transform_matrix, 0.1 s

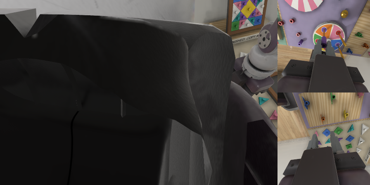R 339 -251 971, 0 0 -100, 100 1 0, 38. L 384 22 958, 0 0 -100, 0 -100 0, 16. Base. Camera 149 109 1469, 49 -16 -86, -31 -95 0
right matrix: -0.005 1.000 -0.002 0.339 1.000 0.005 0.002 -0.251 0.002 -0.002 -1.000 0.971; gripper: 0.038
left matrix: 1.000 0.002 -0.003 0.384 0.002 -1.000 0.001 0.022 -0.003 -0.001 -1.000 0.958; gripper: 0.016
base: 0.000 0.000 0.000

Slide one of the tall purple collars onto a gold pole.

left matrix: 1.000 0.002 -0.001 0.384 0.002 -1.000 0.000 0.021 -0.001 0.000 -1.000 0.952; gripper: 0.000
